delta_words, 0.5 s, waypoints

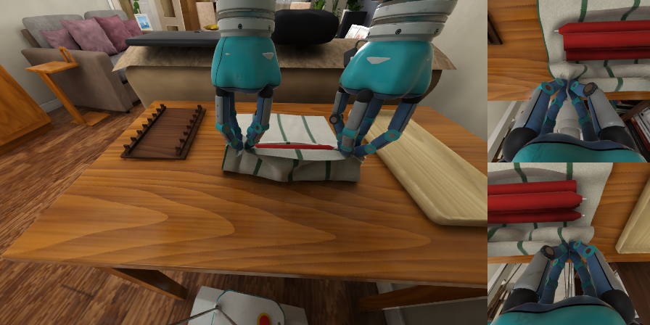R 161 155 190, -1 98 -18, 66 -13 -74, 4, tips 0 -7 125, 9 0 125, 0 10 123, -7 0 123. L 2 152 201, -1 99 -17, 75 12 65, 5, tips 0 8 125, 9 0 124, 0 -11 123, -5 0 123. Base. Head 10 45. Camera 981, 0 71 71, 100 0 0

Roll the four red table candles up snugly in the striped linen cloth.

R right 3 away 59 tipnear 8 close 4t500513492i481500489m500487493r514500492 L right 3 down 2 away 60 tipnear 8 tipleft 1 close 5t500486492i484500490m500513493r514500491 B500500500 E498500
